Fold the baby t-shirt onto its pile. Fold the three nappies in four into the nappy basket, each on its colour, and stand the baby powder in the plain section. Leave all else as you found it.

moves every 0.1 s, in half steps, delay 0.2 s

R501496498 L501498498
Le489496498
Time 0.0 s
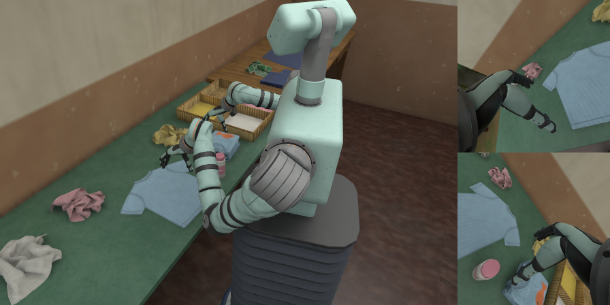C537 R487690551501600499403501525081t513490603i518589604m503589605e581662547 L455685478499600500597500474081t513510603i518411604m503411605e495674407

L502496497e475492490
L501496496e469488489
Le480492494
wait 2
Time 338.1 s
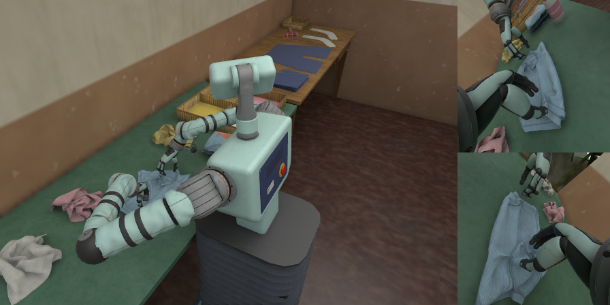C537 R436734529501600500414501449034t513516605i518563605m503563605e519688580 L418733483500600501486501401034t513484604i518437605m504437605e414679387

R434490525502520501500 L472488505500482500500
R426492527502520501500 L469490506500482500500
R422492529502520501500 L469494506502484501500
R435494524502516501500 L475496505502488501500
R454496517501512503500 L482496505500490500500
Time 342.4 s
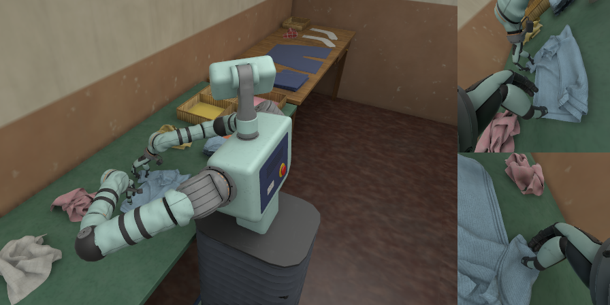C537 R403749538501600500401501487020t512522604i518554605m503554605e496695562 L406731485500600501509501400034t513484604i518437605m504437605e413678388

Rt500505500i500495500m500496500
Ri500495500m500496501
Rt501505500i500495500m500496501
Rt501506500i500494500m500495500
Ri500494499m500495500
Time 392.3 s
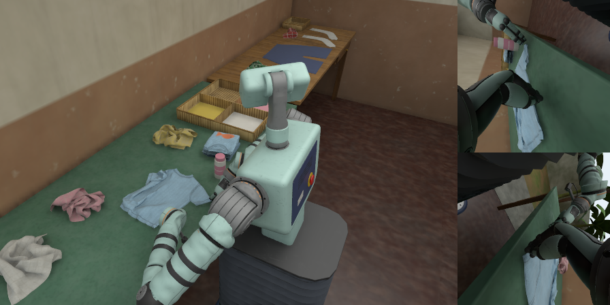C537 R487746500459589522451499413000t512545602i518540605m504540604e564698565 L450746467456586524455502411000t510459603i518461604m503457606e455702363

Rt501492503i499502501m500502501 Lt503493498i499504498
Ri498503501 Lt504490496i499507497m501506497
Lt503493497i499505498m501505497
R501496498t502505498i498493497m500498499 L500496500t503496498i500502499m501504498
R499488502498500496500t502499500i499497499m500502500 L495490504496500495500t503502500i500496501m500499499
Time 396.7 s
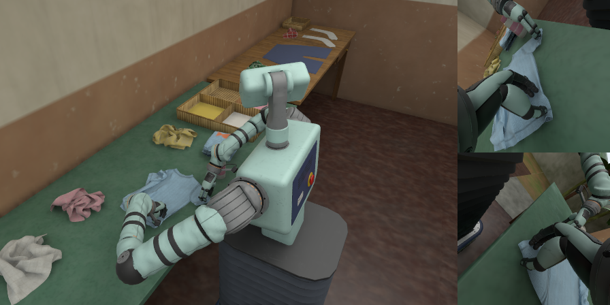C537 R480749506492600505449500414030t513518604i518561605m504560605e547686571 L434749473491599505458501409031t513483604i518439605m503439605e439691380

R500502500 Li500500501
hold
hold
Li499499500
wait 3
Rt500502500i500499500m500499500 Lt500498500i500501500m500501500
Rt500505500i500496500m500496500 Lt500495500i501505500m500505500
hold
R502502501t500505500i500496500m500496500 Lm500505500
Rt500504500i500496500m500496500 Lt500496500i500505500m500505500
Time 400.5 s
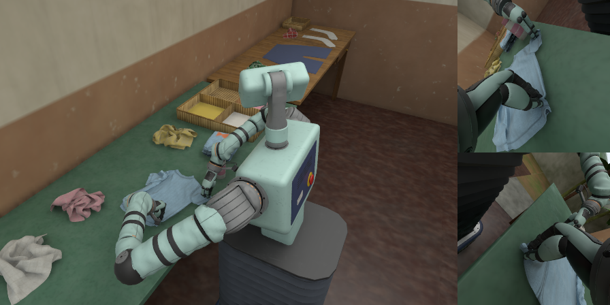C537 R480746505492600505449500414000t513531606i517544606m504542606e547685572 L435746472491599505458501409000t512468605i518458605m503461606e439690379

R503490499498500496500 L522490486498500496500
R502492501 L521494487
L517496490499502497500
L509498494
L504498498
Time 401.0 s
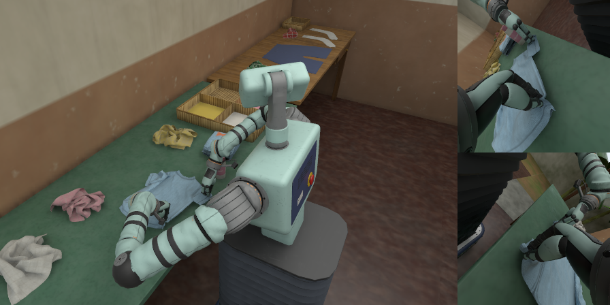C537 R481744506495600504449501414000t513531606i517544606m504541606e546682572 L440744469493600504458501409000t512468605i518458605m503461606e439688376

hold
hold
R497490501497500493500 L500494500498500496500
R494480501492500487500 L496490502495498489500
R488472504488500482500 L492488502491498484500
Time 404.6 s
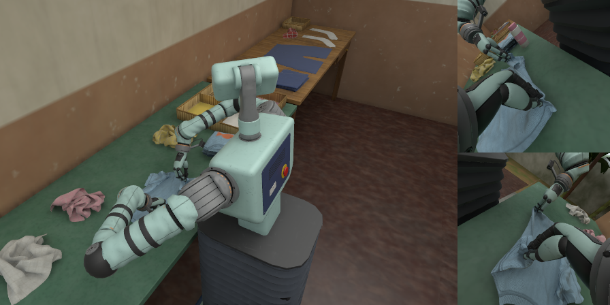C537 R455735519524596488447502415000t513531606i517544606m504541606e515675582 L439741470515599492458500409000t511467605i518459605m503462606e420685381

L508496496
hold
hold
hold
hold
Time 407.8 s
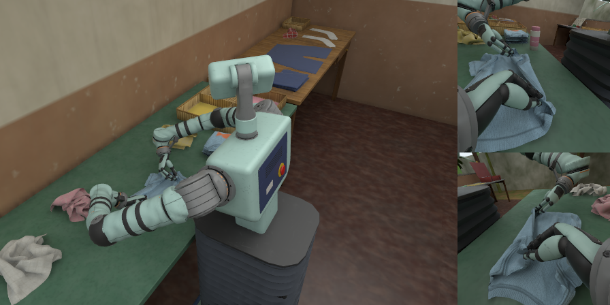C537 R443741526568563464448508415000t513531606i517544606m504541606e492687565 L427743476568564464460492409000t510465604i518460605m502460607e414688408

R497508501497500491500e471510458 L499506502494500491500e511514530
R500502500e481504475
R503498499501500498500e489500488 L503498499
hold
L501498498500500500500
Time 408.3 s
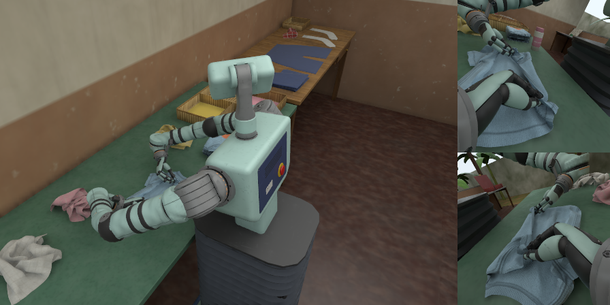C537 R441744527575553460448510415000t513531606i517544606m504541606e485691555 L425745477575554461460490409000t509465604i518461605m502459607e417693415

hold
hold
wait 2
R506496499
hold
hold
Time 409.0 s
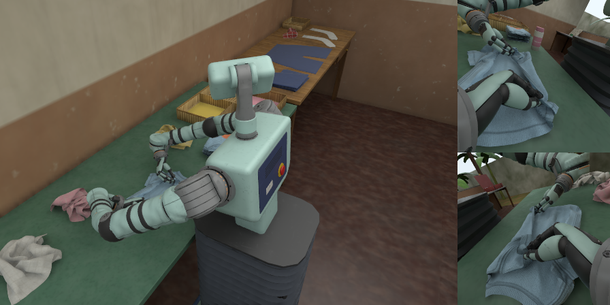C537 R441744527575552461448510415000t513531606i517544606m504541606e485691554 L425745476575554461459490409000t509465604i518461605m502459607e417693416

hold
R501494503503502502500 L496496502499498502500
R495494507508504503500 L491496506498498503500
R492496509508506503500 L488496507498498506500e505504513
R492496509508504503500e495500494 L489496505498498506500e505506511
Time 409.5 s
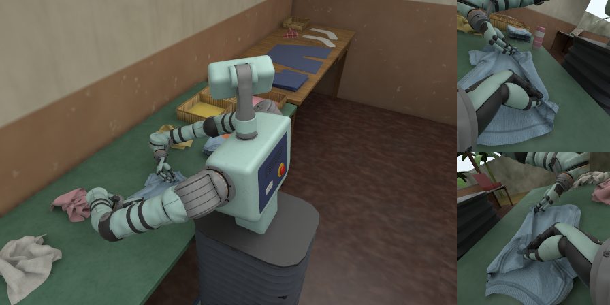C537 R441744527575554461447511416000t513531606i517544606m504541606e486691556 L424745477575554461460489409000t509465604i518461605m502459607e417693416

R495496504506502502500 L496496502e502502508
Le501502506
R503496499
hold
Ri498479489m500488493 Lt507472485i497519489
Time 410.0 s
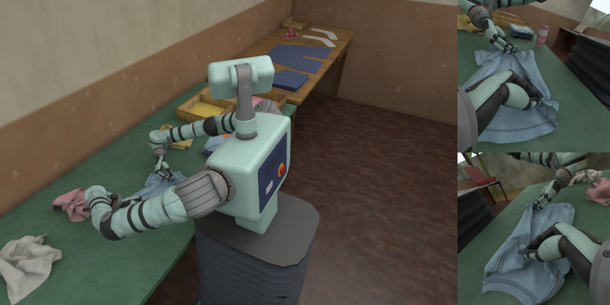C537 R439744529573557462445515418000t513531606i517544606m504541606e486691556 L422745478573556461462487409000t509464604i518461605m502459607e417693417

Rt502525489i499487494m500495496 Lt506481491i498511494m502506495
Rt500505497i500503499m499508499 Lt504500498i500494500m501493498
Rt499490498i500514500m499514499 Lt503515500i500484501m501485498
Rt499487499i500515500m499513500 Lt503518501i500481501m500486499
Rt499484499i500515499m500513499 Lt503519501i499482499m500487499
Rt500492500i500507500m500507500 Lt501508501i499492500m500494500
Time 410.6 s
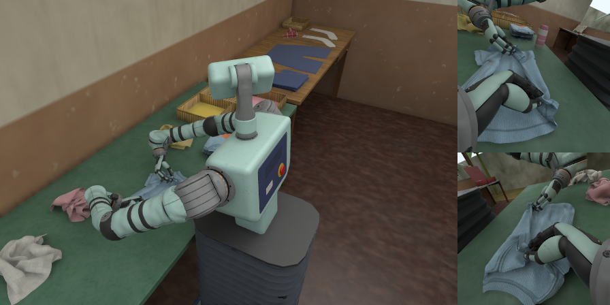C537 R439744529573557462445515418008t513530604i518550606m503550605e486691556 L422745478573556461461487409006t511469604i518452605m503450605e417694417

Rt500498500i500501500m500503500 Lt500502500i500498500
hold
Lt500498500
Lt500499500i500501500
hold
hold
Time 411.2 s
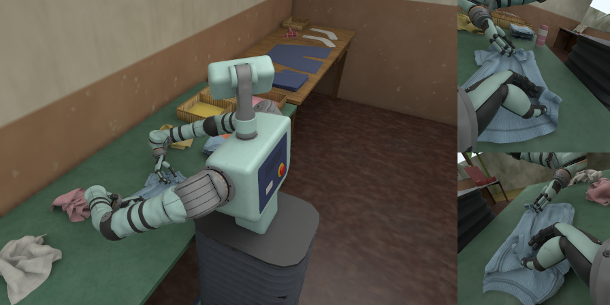C537 R439744529573557462445515418027t513519605i518559606m503559605e486691556 L422745478573556461462487409027t513480605i518441605m503441605e417694417

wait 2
R500496500502502504500 L497496501502500504500
R495494504506502509500 L492496502504500508500
R491494506510502514500e508504506 L487494505507500512500e504506501
R488492507513502516500e512504508 L484492509509500516500e504506501
R487492508513502516500 L484494506509500518500
R488490507512502518500 L485496504509500518500
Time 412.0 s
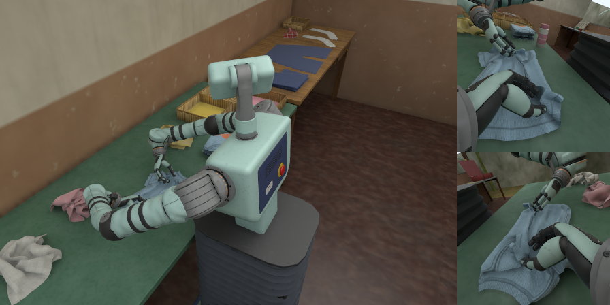C537 R437744530569563463443515419027t513519605i518559606m503559605e487691558 L420745479570561463462488408027t513480605i518441605m503441605e417694417

R491490503512502518500 L487496505510500517500
R492490502512502518500 L489494505510500517500
R494488501509502518500 L489490502511500520500
R494486501509502518500 L489488502511502520500
R493486500510502517500 L492486504511502520500
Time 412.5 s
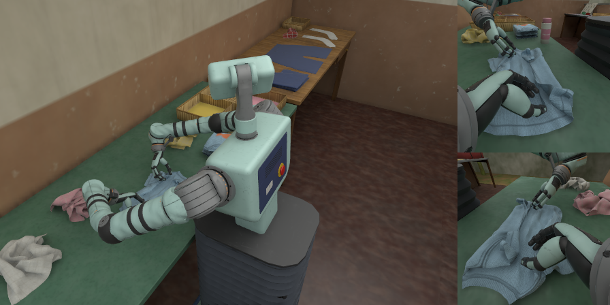C537 R433743532557577471440515422027t513519605i518559606m503559605e492691563 L415745481559574469464490407027t513480605i518441605m503441605e417693414

R493486500510502517500 L493482503512500518500
R494482501510502517500 L493480503512502518500
R494480501509502516500 L493480503511502520500
R496480499508500517500 L495478504511500520500
R496480499509500518500 L496476502512500518500
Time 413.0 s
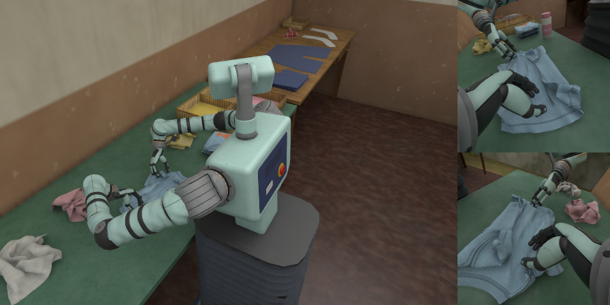C537 R430740532542588478436512424027t513519605i518559606m503559605e497690567 L411742482544587477464493407027t513480605i518441605m503441605e416692408

R497478501510502517500 L496474502512502518500
R500478500509502516500 L497472501510502517500
R501482498508500513500 L499478502507502515500
R501486498506500509500 L500484500505500511500
L500490500504500505500
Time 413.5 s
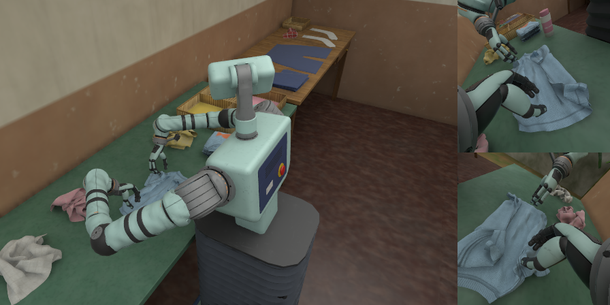C537 R428735533527595485434508426027t513519605i518559606m503559605e502690571 L409736483527595486464497407027t513480605i518441605m503441605e416691402

hold
hold
hold
hold
R502498501
hold
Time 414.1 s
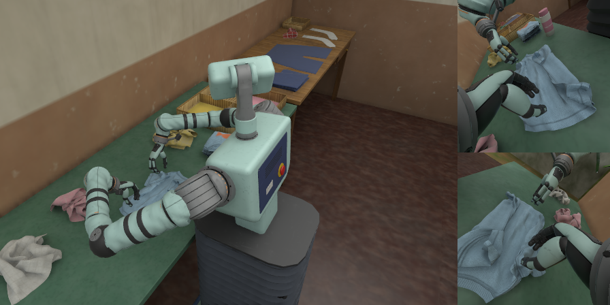C537 R427734533524596488433507426027t513519605i518559606m503559605e503689572 L409734484522597489464497407027t513480605i518441605m503441605e416691400

R501498498
hold
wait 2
R512496493501498503500t500499500i500501500m500501500 L512496493502500504500t500498500i500502500m500502500
R522496486503498507500 L523496487504502508500t500492498i500505499m500503499
R531496480504496508500 L534494482506504509500t500498500i500502500m500502500
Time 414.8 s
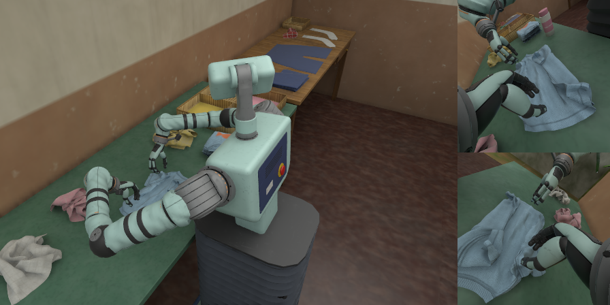C537 R427734533524596488433507426027t513519605i518559606m503559605e503690572 L409734484523597489464497407027t513480605i518441605m503441605e416691400

R537494474503494509500 L540492477507504512500t500495499i500503499
R540496474503494509500 L540492477508504513500t501487497i499509498m500505499
R537496477503494509500 L539494478508504513500t500501500i500501500m500501500
R536496476503492509500 L541496479508504513500t501492498i500506499m500504499
R536496476503492509500 L541498479508504513500t499506502i500496502m500500501
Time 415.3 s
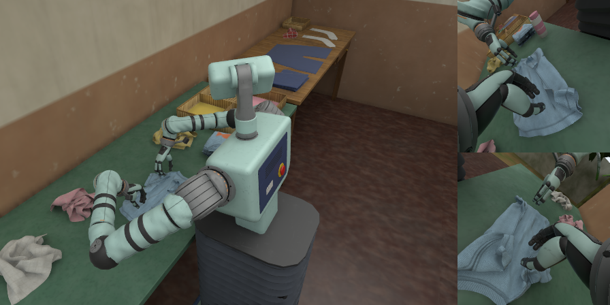C537 R435734528516598492436504423028t512519604i518560606m503560605e510692574 L417733479512599494461499408016t513474603i518446604m503444605e419692391

R537498474503494509500 L542498478507504512500i500497501
R538500473503494509500 L542500478507504512500
R541504472504492508500 L543504476506504509500t500503501
R542508473504492508500 L544508474504504508500
R539514475504492508500 L539514475504502508500
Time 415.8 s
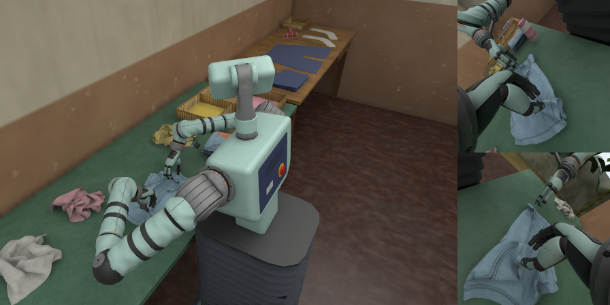C537 R445734521507600496441501420028t512519604i518560606m503560605e519694576 L428733474499600501458500409016t513474604i518446605m503446605e424694381

R531520480503492507500 L532518481504502508500
R518530488502496504500 L522526489
R508536496502498501500 L512534493
R501534498 L504528498
R497526501 L496518502498500499500e507514507
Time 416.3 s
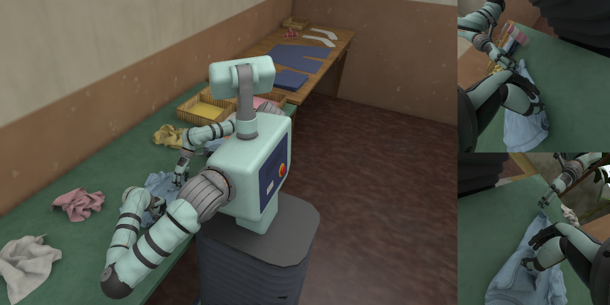C537 R453739516501600500446500416028t512519604i518560606m503560605e526698575 L437739468493600505456501410017t513476605i518445605m503446605e431698374

R487514508 L482506509496500495500e495506518
R477502516 L467498516496500492500e479496527
R469498517 L458496522496500492500
R464498517 L455500523496500492500
R464498517 L458500522
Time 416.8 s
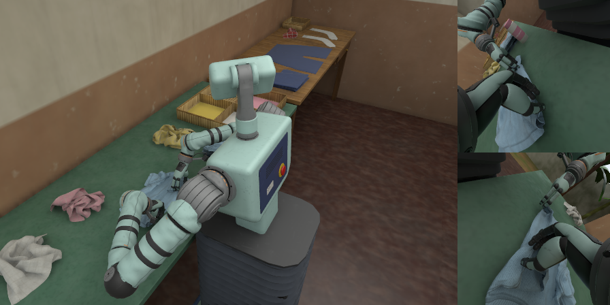C537 R450745518501600500446501416028t512519604i518560606m503560605e525701573 L433743470496600503456501410017t513476605i518445605m503446605e430700377

R469498517 L463500518
R472496517 L466500518
R469496517 L465500520
R465496520501502503500 L462498520500498500500
R463498523501504503500e476502489 L460496519
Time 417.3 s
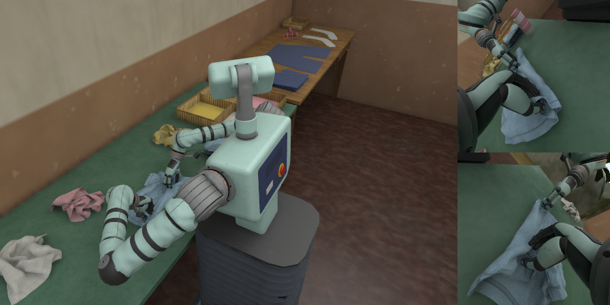C537 R440746522501600500446501416028t512519604i518560606m503560605e518699572 L422744476501600500456501410017t513476605i518445605m503446605e425699385

R464496521500506500500e475502488 L462496517501498503500
R467492516500506500500 L464494517501498503500
R475480512502506501500 L469484517
R482468512 L472474517
R481462514502504501500 L474470516
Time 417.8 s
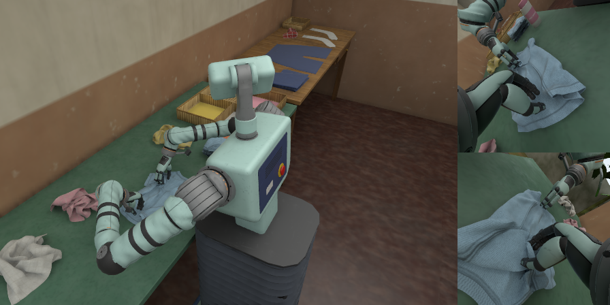C537 R430745528501600500443500418028t512519604i518560606m503560605e511699569 L411744481500600500457500410017t513476605i518445605m503446605e422698392

R478464514500506500500 L474472516500498500500
R474470514 L474474516
R471476514500504500500 L476476517502498501500
R467478516 L479480517
R466480518499504502500 L480482515500498500500
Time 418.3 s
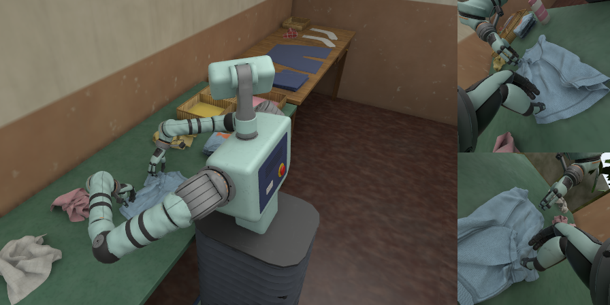C537 R424737532501600500440501420028t512519604i518560606m503560605e506694570 L403738486501600500458500409017t513476605i518445605m503446605e418693398

R473486515 L485486511
R480490511502502501500 L492490509
L497494505
R500496500
hold
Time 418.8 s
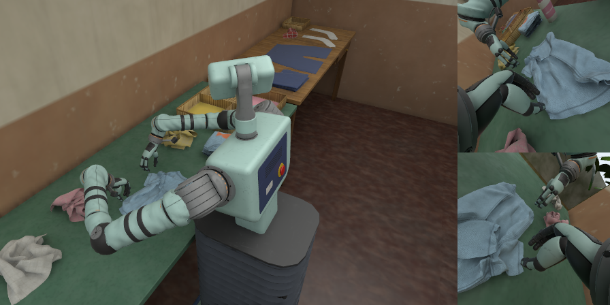C537 R415734536501600500438500422028t512519604i518560606m503560605e500691569 L397734490501600500459501409017t513476605i518445605m503446605e415691403

hold
R499506502 L501504498t500505500i500495500m500495500
R498518503 L498516499
R497528505 L498526503t500505500m500495500
R498536506 L497532505
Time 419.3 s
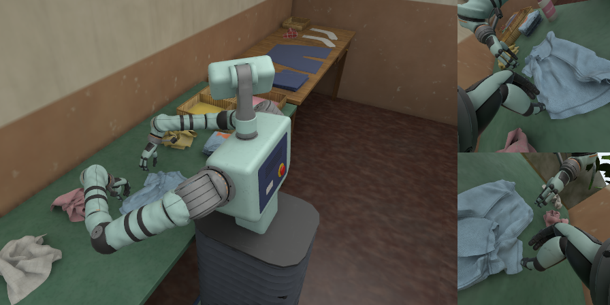C537 R415735536501600500438501422028t512519604i518560606m503560605e499691568 L397735490501600501459501409021t513477605i518443605m503444605e416691403

R497538508 L497536505501500503500
R495536507 L497534505
R497528505 L498528503
R499516502 L499518502
R502506501 L502506501
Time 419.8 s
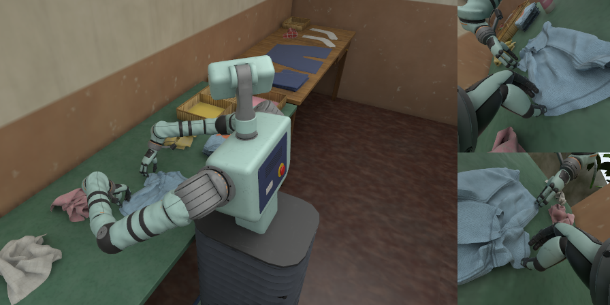C537 R413745538501600500438500422028t512519604i518560606m503560605e498695565 L395745492500600501459501409028t513481605i518440605m503440606e418695407

hold
hold
hold
L501498498
R501500498 L501500498
R501502498 L503502499
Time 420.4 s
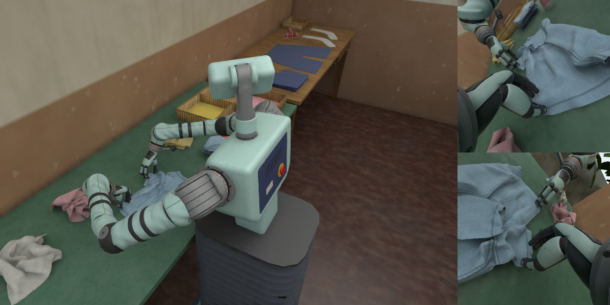C537 R413747539500600500438500422028t512519604i518560606m503560605e498696564 L395747492500600501459501409028t513481605i518440605m503440606e419696408

R503502499 L503502499
R503502499 L501502498
R503502499 L501502498
R501502498 L503502499
R501502498 L503502499
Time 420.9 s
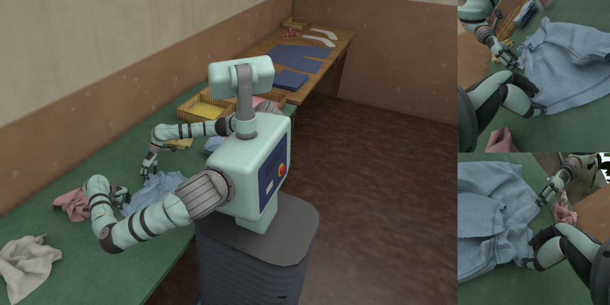C537 R413749539501600500438501422028t512519604i518560606m503560605e498696563 L395748492500600501459501409028t513481605i518440605m503440605e419697408

L501502498
R503502499
Rt500501500
L501502498
hold
Li500499500
Rt501500500
Lt500500499
hold
Rt500505500i500495500m500494500 Lt500495500i500504500m500505500
Lt500496500
Rt500505500i500494500 Li500504500
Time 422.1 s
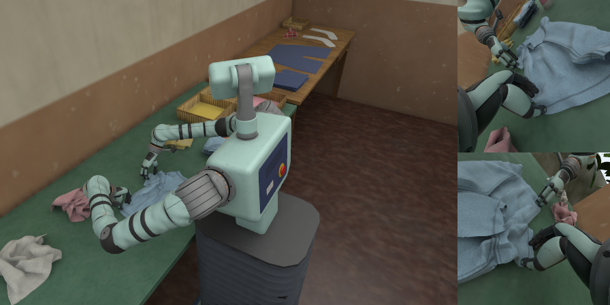C537 R413749539500600500438500422028t513519605i518560605m503560605e498697563 L395749492500600501459501409028t513481604i518440605m503440605e419697408

Rt500505500i500494500m500494500 L501502498t500496500i500504500m500504500
Rt500504500i500494500m500494500 Li500504500m500504500
Rt500504500i500494500m500494500 Li500504500m500504500
Rt500505500i500494500m500494500 L501504498t500496500i500504500m500504500
Rt500505500i500494500m500494500 Lt500496500i500505500m500504500
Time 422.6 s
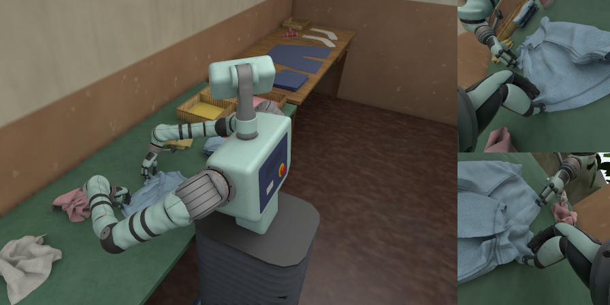C537 R413749539500600500438500422015t513525605i518553606m503552606e498697563 L395749492500600501459501409017t513476604i518446605m503446605e419697408

Rt500505500i500493500m500494500 L501502498t500496500m500504500
Rt500505500i500493499m500494499 Lt500495500i500505500m500504500
Rt500506500i500492498m500493499 Lt500495500i500505500m500504500
Rt500507499 Lt500495500i500505500m500504500
Rt500506498i499495498m501497498 Lt500494500i500506500m500505501
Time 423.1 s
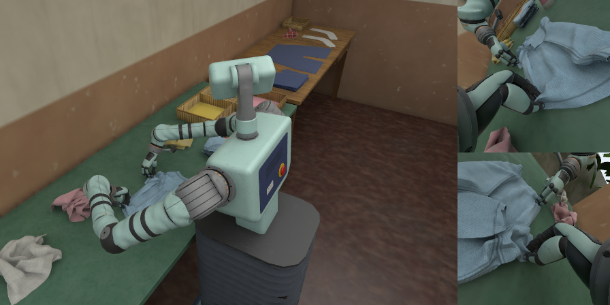C537 R413749539500600500438500422002t513530605i518545606m503544606e498697563 L395749492500600501459501409008t512472605i518451605m503452605e419697408

Rt501511497i499492497m501495497 Lt500493499i500507499m500505500
Rt501514495i498489496m501493496 Lt500493499i500507498m500506499
L499502497i500504499m500502499
Lt501489497i499506498m500504498
Rm501493497 Lt501485495i499509497m501505498
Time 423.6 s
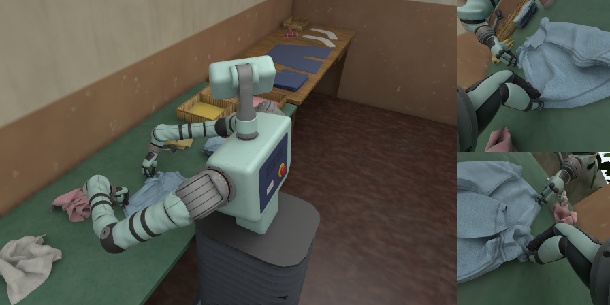C537 R413749539500600500438500422001t513530605i518544606m503543607e498697563 L395748492499600501459501409001t512470606i518456606m503455606e419697408

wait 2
Lt501485495
R502502501t502516495 Lt501484494i498510496m500506497
R501496503t503525490i499484493m501490495 L501498498t502475489i497515493m500509495
R499490504t504533484i498478489m501487493 L499494497t504466483i497521489m500512493
R497484505t504534483m501487492 L497488498498500499500
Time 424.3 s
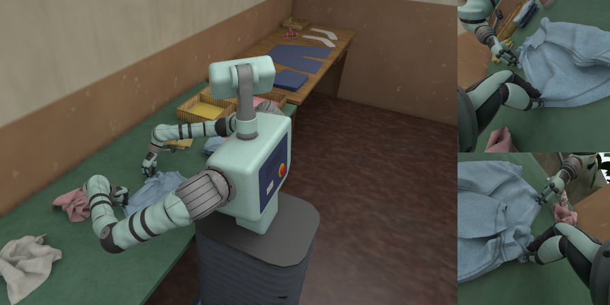C537 R413749539500600500438500422001t512530605i517543606m503543607e498696563 L395748492499600501459501409000t513469606i518457606m504455606e419697408

R495480507i498479489 L496484499
R493484507t504534483 L494486501500498500500
R488490507500502500500 L496490499i497522489
R483492508 L496494499
R480492508500502500500 L493496500
